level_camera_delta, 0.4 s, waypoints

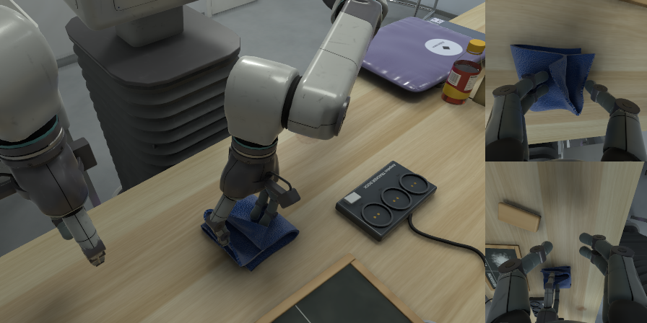R -200 376 263, 0 100 0, -66 0 75, 41, tips 0 -29 145, 12 28 147, -12 28 147. L -7 474 353, -10 99 -8, -76 -13 -63, 55, tips 0 38 145, 12 -35 147, -12 -35 147. Camera 517, -1 69 73, 100 2 0

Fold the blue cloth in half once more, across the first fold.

R500500500500500500499t500500500i500500500m500500500 L485468493496499505499t500499500i500499500m500500500
